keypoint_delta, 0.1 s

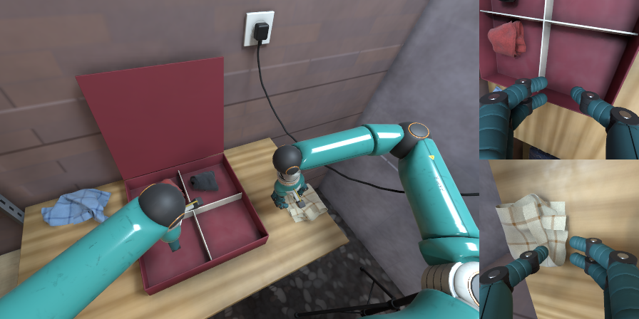R 217 640 396, 28 95 12, -89 31 -35, 26, tips 0 -22 145, 12 21 147, -12 21 147. L -132 555 246, -16 95 27, 50 31 -81, 28, tips 0 23 145, 12 -22 147, -12 -22 147. Base. Camera 1447, 6 75 65, 100 -8 0

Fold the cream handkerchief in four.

R524479510473514488462502484t500497500i500503500m500503500 L500500500502502496497499504t500500500i500500500m500500500 B500500500
